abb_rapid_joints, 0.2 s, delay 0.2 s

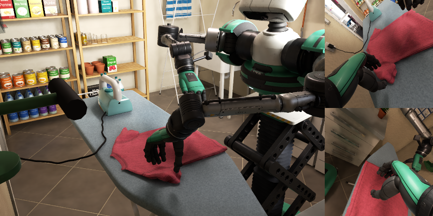R joints 104 46 -92 118 101 -53 -10, 405 -4 988, 0 0 -100, 18 98 0, 52, tips 15 13 125, 21 80 125, 4 80 125, -13 81 122, -28 83 109. L joints 94 36 -89 60 121 -71 -64, 611 156 937, -1 0 -100, -14 99 0, 47, tips 15 -16 124, 21 -78 125, 4 -78 125, -12 -79 122, -28 -81 109. Torso joints 238. Base. Camera 963 750 1388, -45 -80 -38, -87 50 -2
T_ROB_R: MoveAbsJ [104.1,46.2,-92.2,118.0,100.9,-53.4,-9.8], vmax, fine, tool0;
T_ROB_R: g_MoveTo 52.4;
T_ROB_R: Set_thumb [15.2,12.8,124.8];
T_ROB_R: Set_index [20.9,80.2,125.4];
T_ROB_R: Set_middle [4.2,80.2,125.4];
T_ROB_R: Set_ring [-12.6,81.2,121.7];
T_ROB_R: Set_little [-27.9,83.3,109.3];
T_ROB_L: MoveAbsJ [94.4,35.7,-88.5,59.6,121.0,-70.6,-64.4], vmax, fine, tool0;
T_ROB_L: g_MoveTo 47.2;
T_ROB_L: Set_thumb [15.2,-15.8,124.4];
T_ROB_L: Set_index [21.0,-78.0,125.4];
T_ROB_L: Set_middle [3.7,-78.1,125.2];
T_ROB_L: Set_ring [-12.4,-79.1,121.9];
T_ROB_L: Set_little [-27.8,-80.5,109.4];
Set_torso [237.9];
Set_base [0.0,0.0,0.0];

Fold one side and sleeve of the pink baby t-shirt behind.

T_ROB_R: MoveAbsJ [104.1,46.2,-92.2,118.1,100.8,-53.4,-9.8], vmax, fine, tool0;
T_ROB_R: g_MoveTo 52.2;
T_ROB_R: Set_thumb [15.0,12.4,124.6];
T_ROB_R: Set_index [20.9,79.8,125.5];
T_ROB_R: Set_middle [4.2,80.0,125.3];
T_ROB_R: Set_ring [-12.7,81.6,121.7];
T_ROB_L: MoveAbsJ [93.5,35.6,-88.4,59.5,120.8,-70.3,-65.4], vmax, fine, tool0;
T_ROB_L: g_MoveTo 45.4;
T_ROB_L: Set_thumb [15.2,-16.8,124.4];
T_ROB_L: Set_index [21.0,-77.0,125.4];
T_ROB_L: Set_middle [3.7,-77.8,125.2];
T_ROB_L: Set_ring [-12.4,-78.1,121.9];
T_ROB_L: Set_little [-27.8,-79.9,109.4];
Set_base [0.2,0.0,0.0];
